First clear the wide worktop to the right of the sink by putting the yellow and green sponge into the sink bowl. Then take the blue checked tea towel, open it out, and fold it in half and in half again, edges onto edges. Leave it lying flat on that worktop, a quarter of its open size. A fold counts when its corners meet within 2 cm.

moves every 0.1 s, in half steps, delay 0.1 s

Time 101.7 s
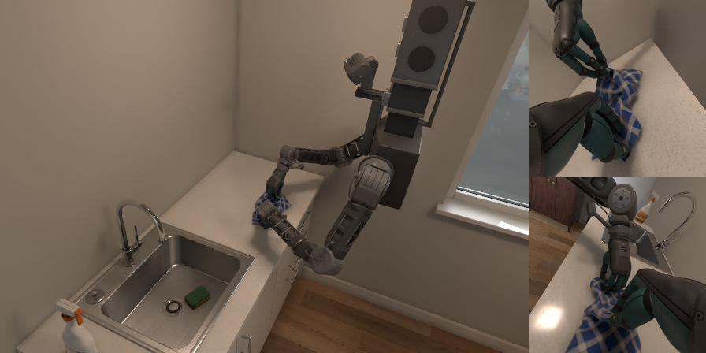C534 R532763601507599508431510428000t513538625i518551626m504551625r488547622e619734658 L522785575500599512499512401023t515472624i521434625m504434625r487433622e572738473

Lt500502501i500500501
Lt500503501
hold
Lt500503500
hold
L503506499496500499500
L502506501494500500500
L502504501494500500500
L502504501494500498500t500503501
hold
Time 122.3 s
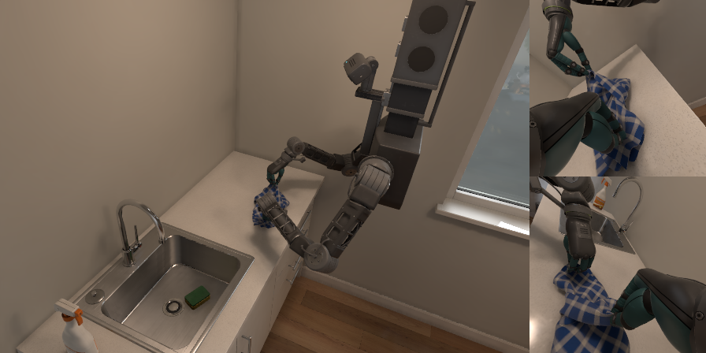C534 R530756619499600501410500457000t513538625i518551626m504551625r488547622e631743653 L525777576497600508485507401000t512455622i521451625m502452624r488453622e566734473

L499476497
L500488500
hold
hold
L500500500
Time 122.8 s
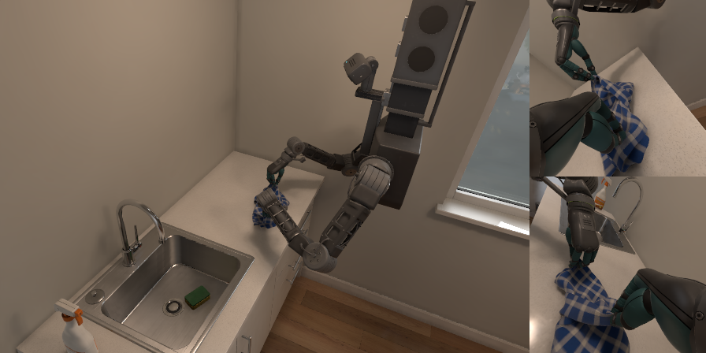C534 R530756619499600501410500457000t513538625i518551626m504551625r488547622e631743653 L525774576497600508485507401000t512455622i521451625m502452624r488453622e565734472

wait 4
R499500502 L498498499
R500498508499504502500 L492494493501492498500
R497494516497508501500 L481488486503482497500
R497494524497510503500 L471482478505472497500
R495492530497512503500 L463478476507468498500
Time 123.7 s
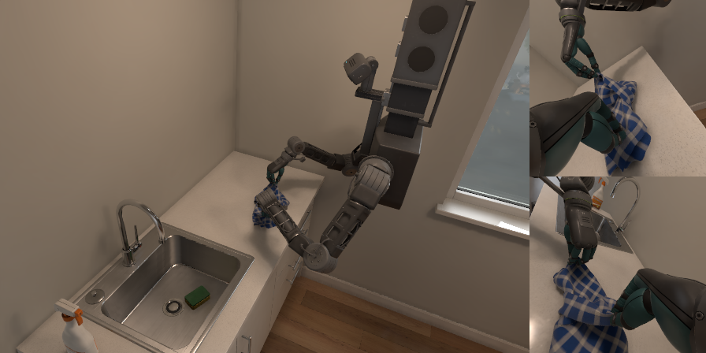C534 R530755621498600500408498461000t513538625i518551626m504551625r488547622e632743653 L522772574498600509494509401000t512455622i521451625m502452624r488453622e566733470

R496492532499512504500 L461476477508466496500
R496490534498514506500 L460474481508464496500
R494490540498518508500 L453470483506464500500
R492488546498520508500 L448464484504464501500
R490486547500522508500 L445460489504464501500
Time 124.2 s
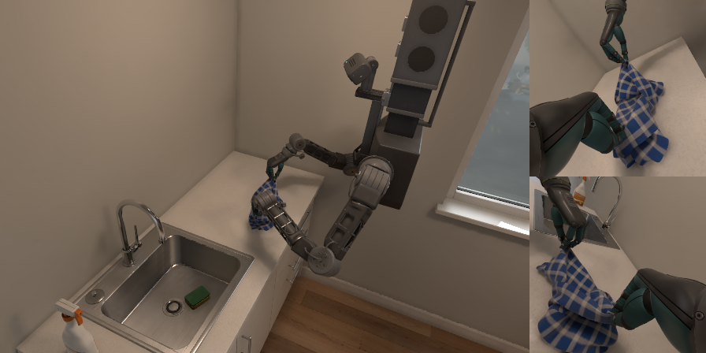C534 R528753630494600498404493472000t513538625i518551626m504551625r488547622e634743654 L512766569497599514523514404000t512455622i521451625m502452624r488453622e569732467

R489484549500522508500 L443458495503464503500
R491486550499522510500 L442458497503464503500
R491488550499524510500 L442456499503464503500
R491486548501524509500m500494497 L442456499503464503500
R490486545501522509500 L444458497503464503500
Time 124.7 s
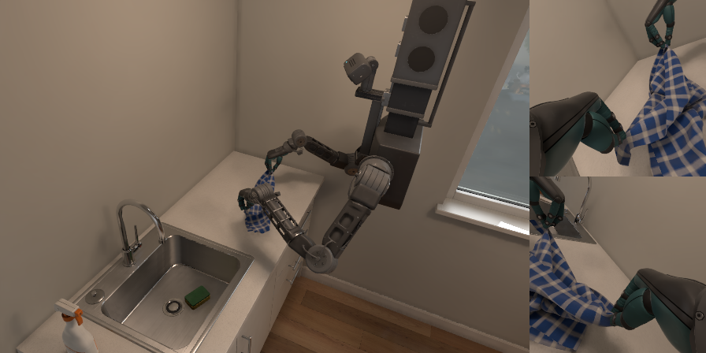C534 R525749643485599499401485492000t513538625i518551626m504550625r488547622e637744655 L497754567490598515553518417000t512455622i521451625m502452624r488453622e566733470

R493488537500518508500 L454466498504470501500t507474485
R494494525498512506500 L468476501502480501500
R498496514 L484488499499490502500
Li498518491m502507496r500496500
R500500500502502501500
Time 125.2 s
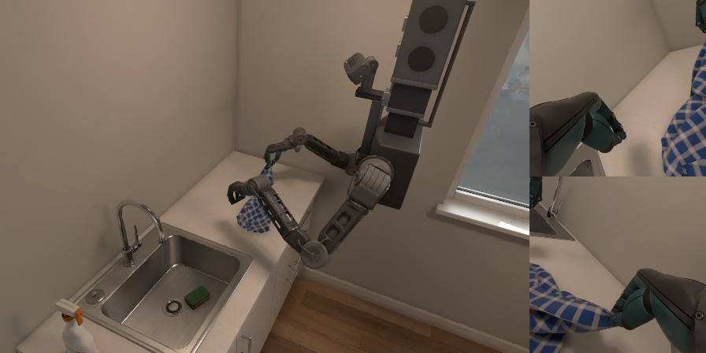C534 R523747652479598501402479506000t513538625i518551626m504550625r488547622e638744655 L485746567485598514570520432000t512452621i521452625m502453624r488453622e562734477

hold
R500500500500500500500 Lt506481490i498514493m502505497
Lt504489495i499509496m502502499
Lt502498499i499503499m501500501
Lt501505501i499499501m500498501
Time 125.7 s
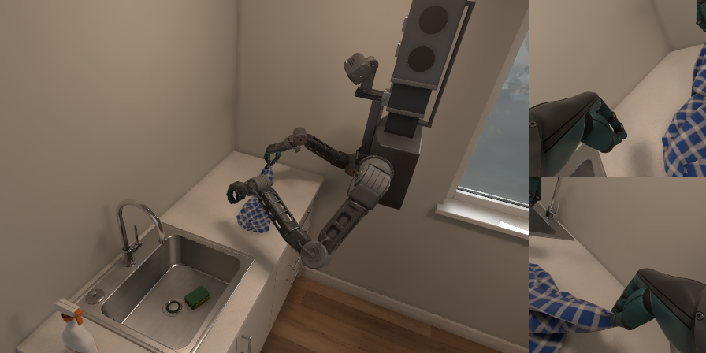C534 R523747652479598501402479507000t513538625i518551626m504550625r488547622e638744655 L486747567485598514570521432000t513452621i523452625m503452624r488449622e563734477

L499502502
L502512507499500497500t500509501i501495501m499492501r500494501
L505524510497500495500t500519502i503483502m498483502r500486501
L508536515494498494500t500525501i502475502m499476501r500481500
L509546518492498491500t500519500i501477500m500482500r500481499
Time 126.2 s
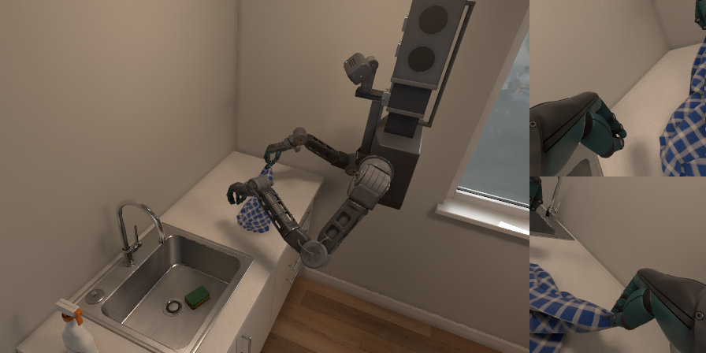C534 R523747652479598501402479506000t513538625i518551626m504550625r488547622e638744655 L486749568487598513570519432004t513464623i523446627m502443626r487443623e563734478

L510550522492500491500t501510500i499487498m501491499
L511548520492500491500i498495498m502496499r500495499
L511548520490500491500r500499500
L511548520490500491500m501499500
L511550520492500491500
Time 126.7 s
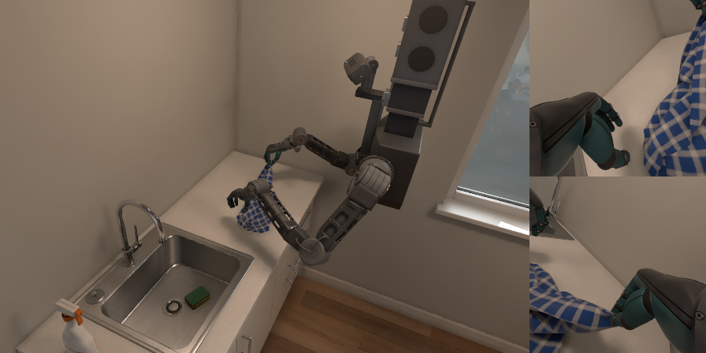C534 R523747652479598502402479506000t513538625i518551626m504550625r488547622e638744655 L490763573496600504572506431043t514482624i522424626m504424625r487424622e562737485

L509550518492500491500t501499501i499501500
L507546513494500494500
L503540509497500497500i499500499
L503536505
L501534503
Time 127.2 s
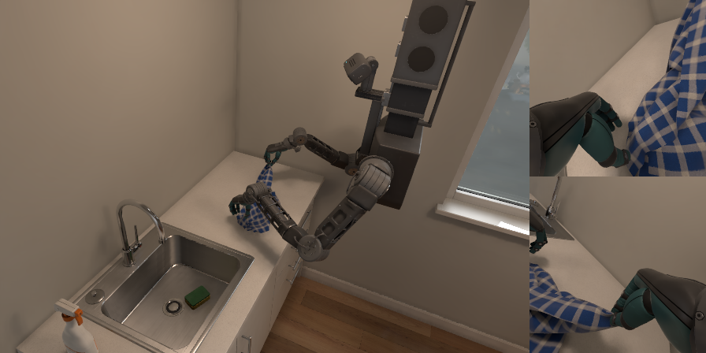C534 R523747652479598502402479506000t513538625i518551626m504550625r488547622e638744655 L491774577501600499572498431042t515482625i521425626m504425626r487424622e562739489

L500534500
L500532500
L500526500
L502518501
L500510500
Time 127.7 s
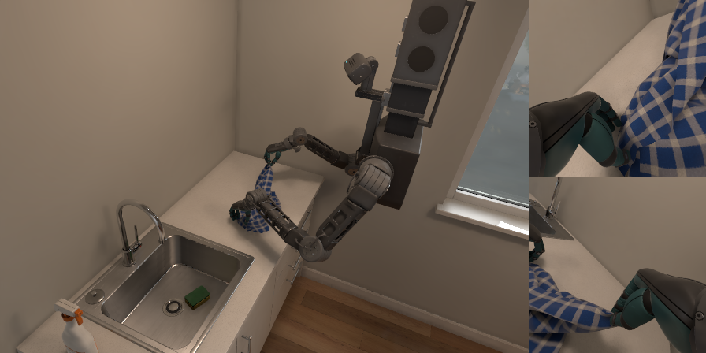C534 R523747652479598501402479506000t513538625i518551626m504550625r488547622e638744655 L492783577501600499572499431042t515481625i521425625m504425626r487424622e565740490

hold
hold
L500500500
hold
L500504500
L500508500
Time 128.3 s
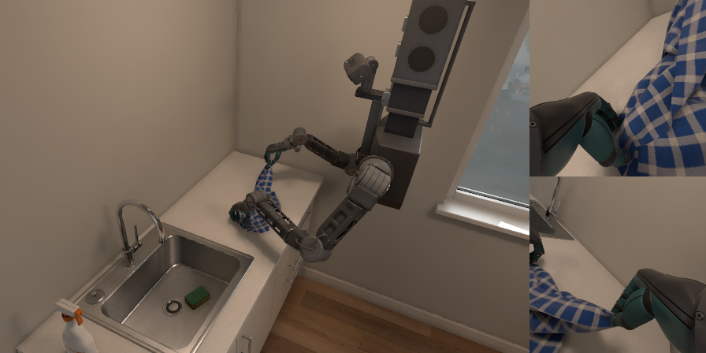C534 R523747652479598501402479506000t513538625i518551626m504550625r488547622e638744655 L492784577501600499572499431042t515481625i521425625m504425626r487424622e565740490

L500508500
L500504500
L500506500
hold
L503504499
hold
Lt500499499
hold
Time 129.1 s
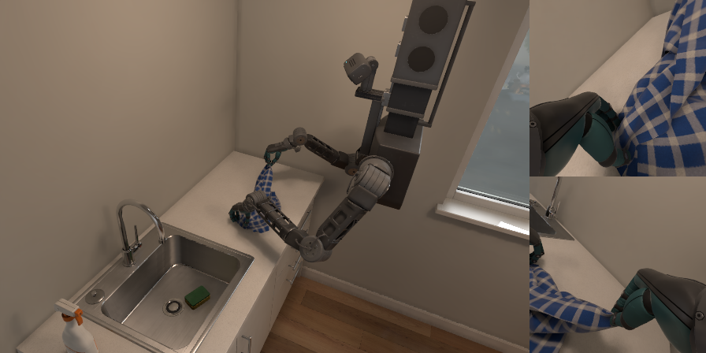C534 R523747652479598501402479506000t513538625i518551626m504550625r488547622e638744655 L492785577501600499572498431042t515481624i521424625m504425626r487424622e565740490

Lt500495500i500504501m500506500r500505500
L503504499t500496500
L503504497t500496500i500505500m500506499r500505500
L504506495t500496500i500507499m500506499r500505500
L504506495m500505500r500505500
Lt500497500i500505500m500504500r500505500
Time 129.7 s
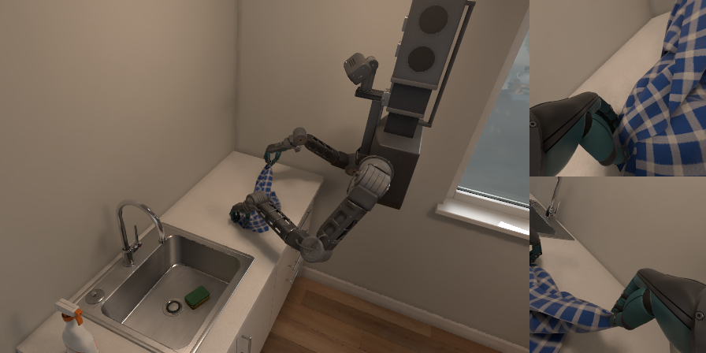C534 R523747652479598501402479506000t513538625i518551626m504550625r488547622e638744655 L492785577501600500572499431029t515477624i521431625m504433625r487432622e565741490

L503504497t500496500i500504500m500504500r500505500
L505504497i500504500m500505500r500505500
L506504495t500496500i500504500m500505500r500505500
Lt500495500i500504500m500505500r500505500
L503504497i500504500m500505500r500505500
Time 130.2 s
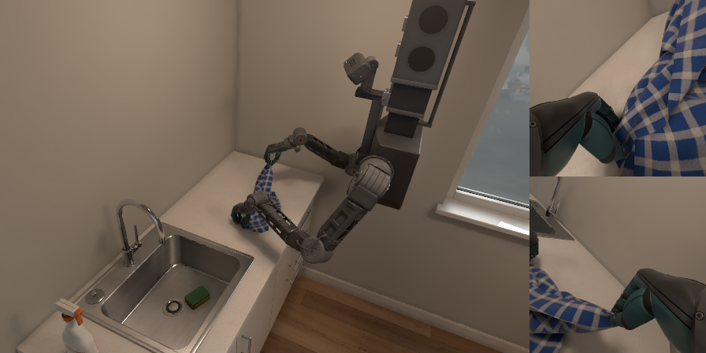C534 R523747652479598501402479506000t513538625i518551626m504550625r488547622e638744655 L493785576501600499572499431018t515472624i521437625m504440625r487440622e566741489

L503504497t500495500i500504500m500505500r500506500
L503504497t500495500i500504500m500505500r500506500
Lt500495500i500505500m500505500r500506500
L503504499t500495500i500505500m500505500r500506500
Lt500495500i500505500m500505500r500505500
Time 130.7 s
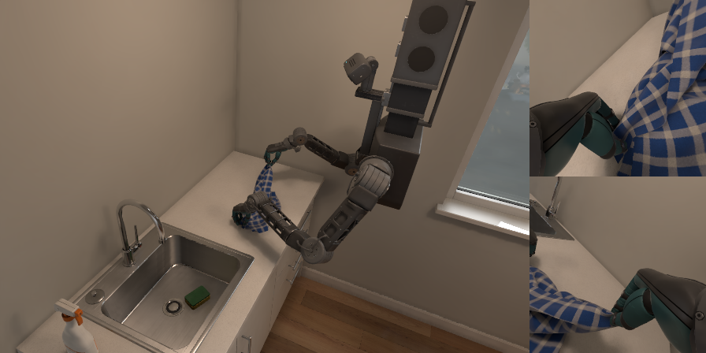C534 R523747652479598501402479506000t513538625i518551626m504550625r488547622e638744655 L493785575501600499572499431005t515466624i521444625m504448625r487449622e566741488

Lt500495500i500505500m500505500
Lt500494500i500506500
Lt500497499i500507498
Lt500491497i500506498m501504498
Lt501481494i499509497m501506497
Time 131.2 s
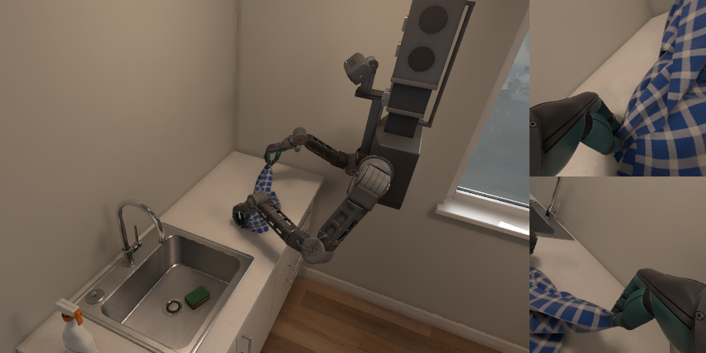C534 R523747652479598501402479506000t513538625i518551626m504550625r488547622e638744655 L493785576501600499572499431000t515466626i521450625m503451627r487453622e566741488

Lt503473490i499511495m501508495
Lt503471489i499512494m501509495
hold
Li497513494
Lt502474490
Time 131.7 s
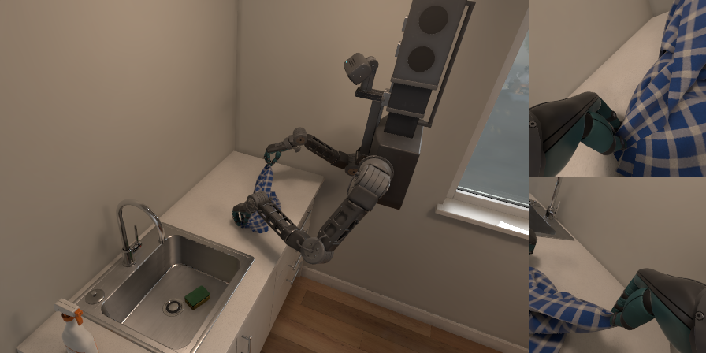C534 R523747652479598501402479506000t513538625i518551626m504550625r488547622e638744655 L493785575501600499572499431000t516463625i523449626m503450627r487453622e566741488

hold
Li499514494
hold
L502496501
L501482498
L499466497
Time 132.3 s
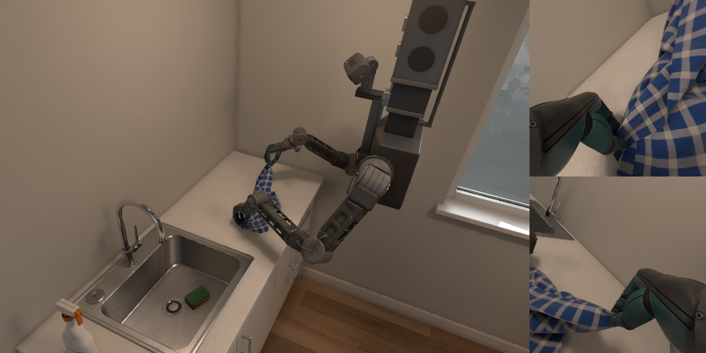C534 R523747652479598501402479506000t513538625i518551626m504550625r488547622e638744655 L493783575501600499572499431000t514463625i519449626m503450627r487453622e566740488

L497456497
L494446494501500503500
L488436490505500506500
L481424486510500509500
L478418483513500512500
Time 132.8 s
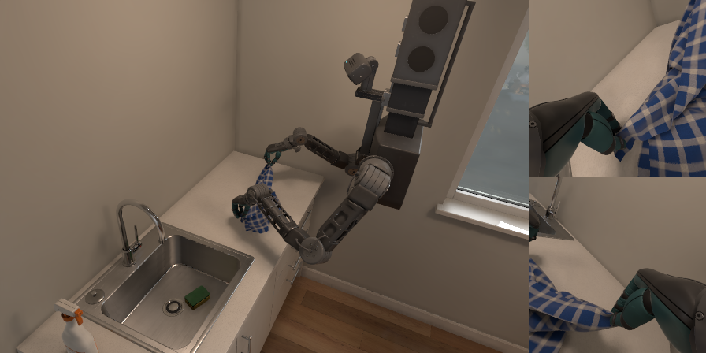C534 R523747652479598501402479506000t513538625i518551626m504550625r488547622e638744655 L491770574498600502572502431000t514463625i519449626m503450627r487453622e564739486

L475416480512500514500
L477418480512500514500
L479428485511500512500
L485446489508502509500
R500500500 L490468493505500506500
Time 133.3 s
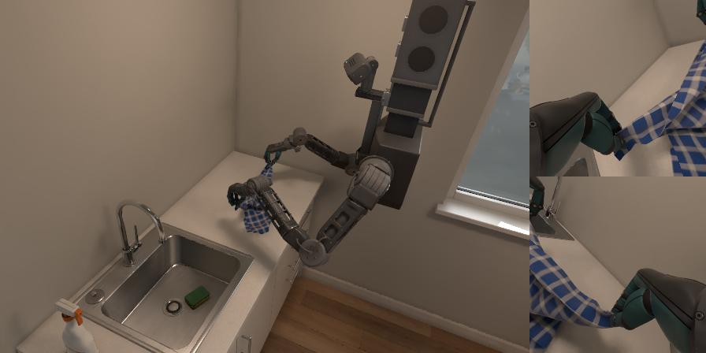C534 R523747652479598501402479506000t513538625i518551626m504550625r488547622e638744655 L485748569486598513571519432000t514463625i519449626m503451627r487453622e561734479

hold
hold
hold
hold
hold
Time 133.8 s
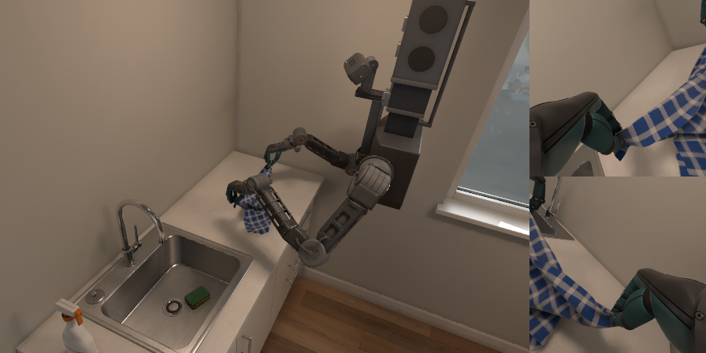C534 R523747652479598501402479506000t513538625i518551626m504550625r488547622e638744655 L484747569485598514571520432000t514463625i519449626m503451627r487453622e561734479

L500500500
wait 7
R500494500e499494497 L500494500e500494500
R500482500e499482497 L500482500e500480500
R500466500e501468498 L500466500e500466500
R500454500e498458499 L500454500e498458499
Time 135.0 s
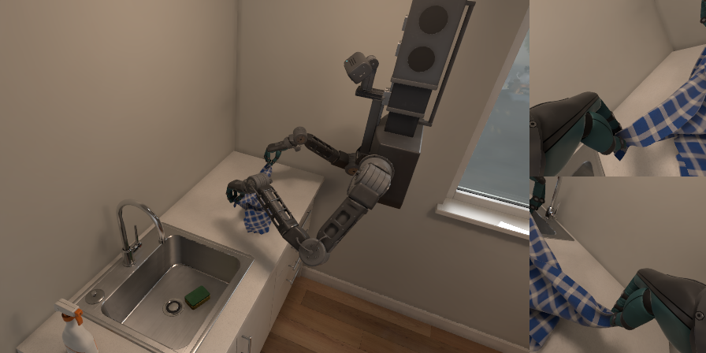C534 R523745651479598501402479506000t513538625i518551626m504550625r488547622e638743655 L484745569485598514571520432000t514463625i519449626m503451627r487453622e561732479

R500446500e495456503 L500446500e496454501
R500450500e496456501 L498450499e497456501
R500454500e498456499 L498454499e500456500
R500458500e500456500 L500458500e500456500
R500460500e500458500 L500458500e501458498
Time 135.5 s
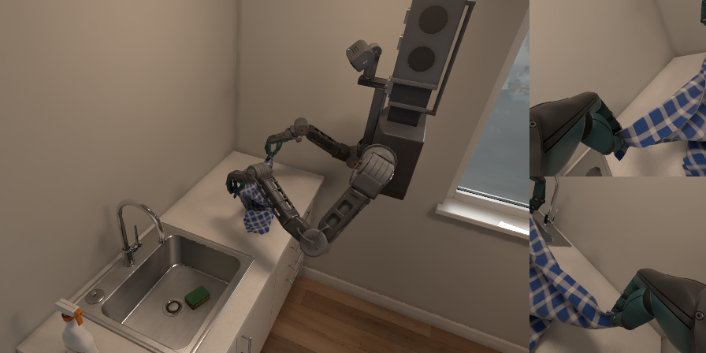C534 R523731651479598501402479507000t513538625i518551626m504550625r488547622e637729655 L484731569485598514571520432000t514463625i519449626m503451627r487453622e560718479

R500462500e500460500 L500460500e500460500
R500460500e500460500 L500458500e500460500
R500458500e500458500 L500458500e500460500
R500458500e500458500 L500458500e500458500
R500460500e500458500 L500460500e501458498
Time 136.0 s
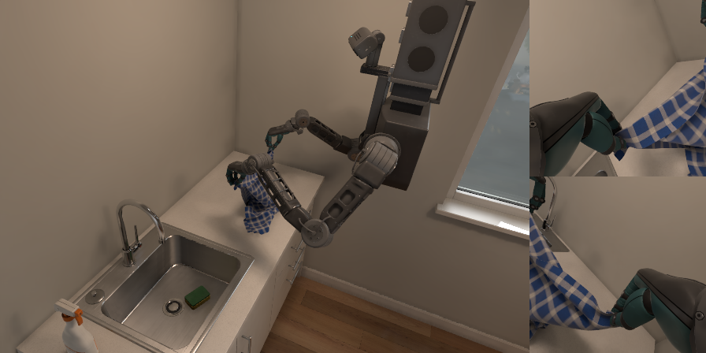C534 R523720651479598501402479506000t513538625i518551626m504550625r488547622e637718655 L484720569485598514571520432000t514463625i519449626m503451627r487453622e560707479

R500466500e503460499 L500466500e503460499
R500478500e505466497 L500478500e506468500
R500492500
hold
hold
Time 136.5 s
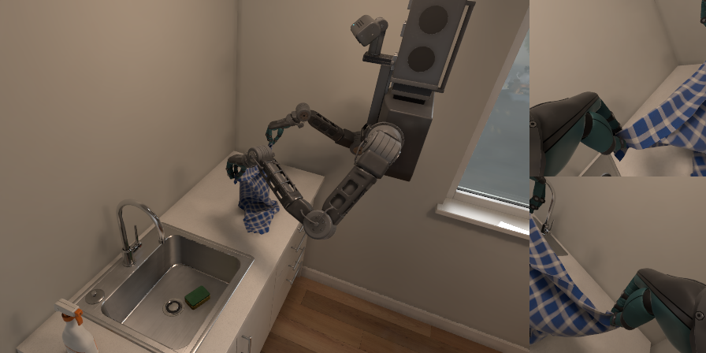C534 R523714652479598501402479506000t513538625i518551626m504550625r488547622e638711655 L484714569485598514571520432000t514463625i519449626m503451627r487453622e561701479

hold
hold
hold
hold
hold
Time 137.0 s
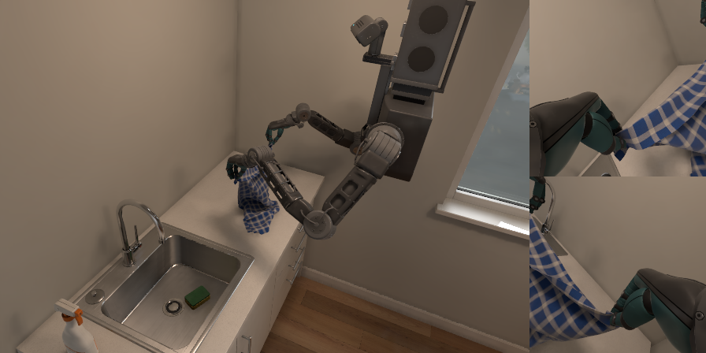C534 R523714652479598501402479506000t513538625i518551626m504550625r488547622e638711655 L484714569485598514571520432000t514463625i519449626m503451627r487453622e561701479

hold
R487478507501500504500 L488478505503500503500
R473454513500500508500 L474454509506502506500
R459430519500498515500 L460430515510502509500
R452420521501498517500 L455418517513500512500
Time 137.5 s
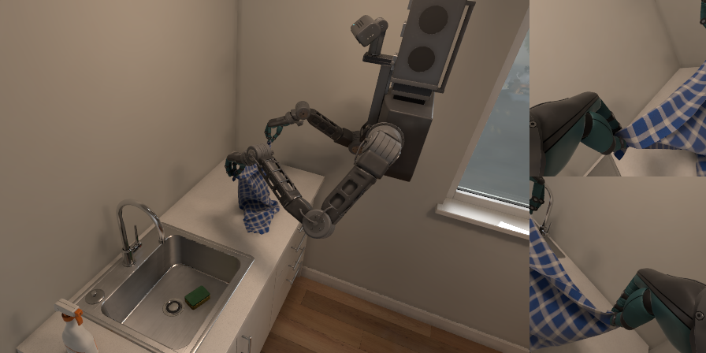C534 R519707653475597501403475506000t513538625i518551626m504550625r488547622e633709656 L480707570482597517570524433000t514463625i519449626m503451627r487453622e557699481

R449414524501498517500 L454412519513500512500
R449414524501498517500 L453414517513500512500
R449412522500498519500 L452414519513500512500
R449414522500498519500 L452414519513500512500
R449414524500498519500 L450412518514500515500
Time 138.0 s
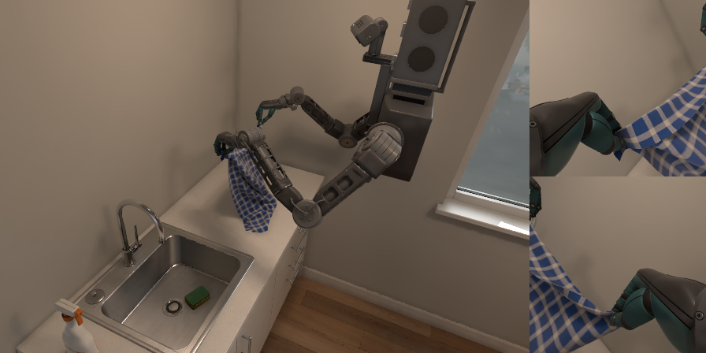C534 R506686659461592501408461504000t513537625i518551626m504550625r488547622e622703659 L469687575473592527566538436000t514463625i519449625m504451627r487453622e550694487

R449414524500500519500 L450414518514500515500
R449414524501500517500 L452416521513500512500
R446416525502500515500 L449414522511500512500
R446416525502500515500 L447414521509500511500
R447416523502500515500 L447414523510500509500
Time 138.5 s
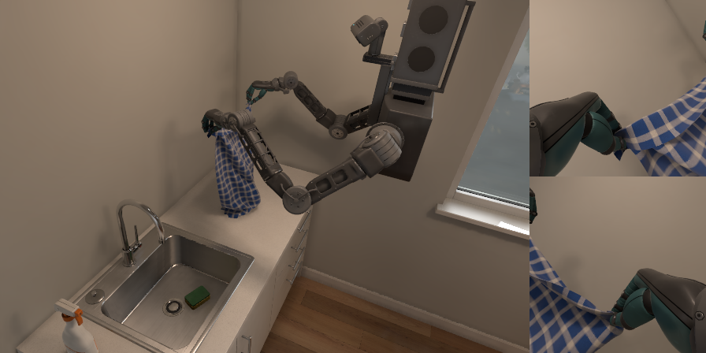C534 R490661666447584501416446503000t513537626i518551626m504550625r488547622e605688661 L453661582461584538560554441000t514463625i519449625m504451627r487453622e538683499

R446416525502500515500e461434519 L447416523512498510500
R446416525502500515500e462430520 L447416523511498512500
R447416528500500515500e462432509 L447418523509500511500
R447416523500500515500e464426508 L445416523509500511500
R446416525502500515500e469418511 L446414525511500512500
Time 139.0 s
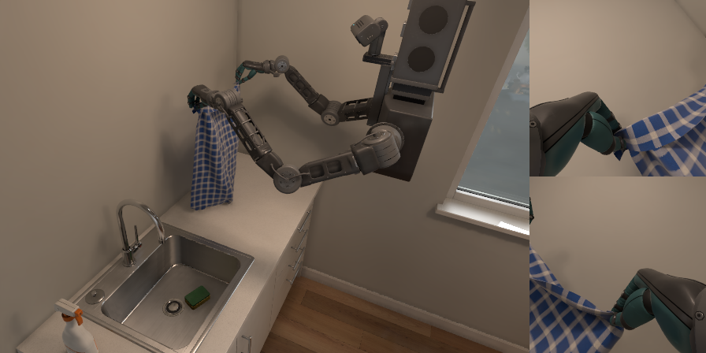C534 R477641672437578502422437502000t513537626i518551626m504550625r488547622e597674664 L440641587455577544556563446000t514463625i519449625m504451627r487453622e532671508

R448418526502502515500e472420504 L449418524510500509500
R458434520500502513500e479432502 L459434519508500509500
R469452513499500510500e487446502 L471452514506498506500
R486476510e496470505 L486478506503498503500
R495492503 L494492500
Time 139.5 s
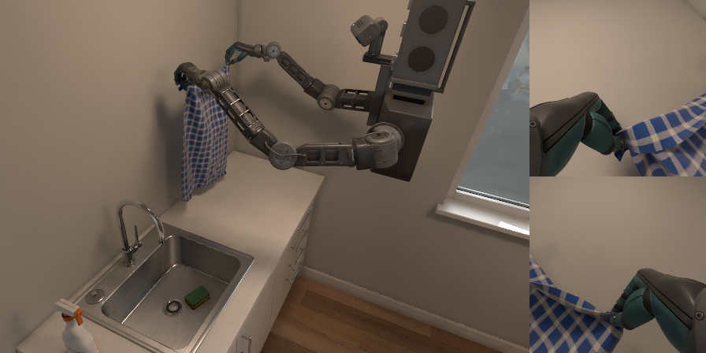C534 R464621677429570502430429502000t513537626i518551626m504550625r488547622e590654665 L428621593449570550551571452000t514463625i519449625m504451627r487453622e527654518

hold
L500500500
hold
hold
hold
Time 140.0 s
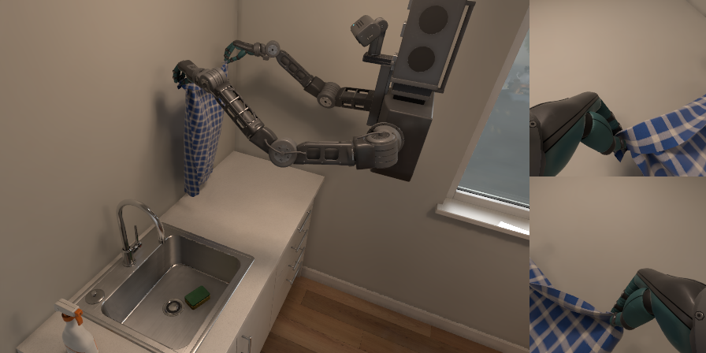C534 R464620677428569502431428503000t513537626i518551626m504550625r488547622e590653666 L427620593448570550550572452000t514463625i519449625m504451627r487453622e527653519

hold
hold
hold
hold
hold
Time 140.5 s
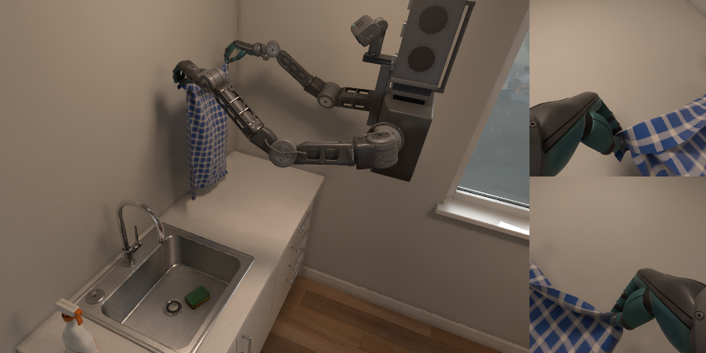C534 R464620677428569502431428503000t513537626i518551626m504550625r488547622e590653666 L427620593448570550550572452000t514463625i519449625m504451627r487453622e527653519

hold
hold
hold
hold
hold
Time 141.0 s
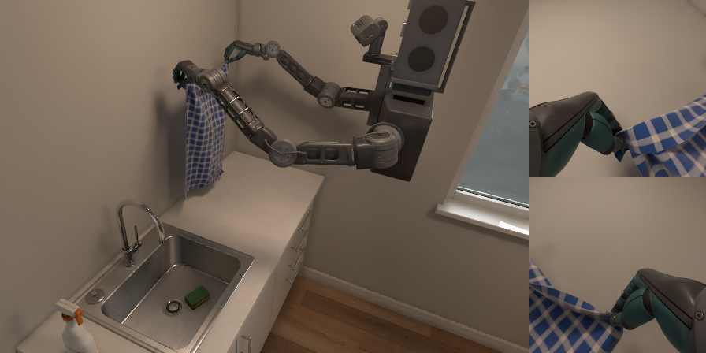C534 R464620677428569502431428503000t513537626i518551626m504550625r488547622e590653666 L427620593448570550550572452000t514463625i519449625m504451627r487453622e527653519

hold
hold
hold
hold
hold
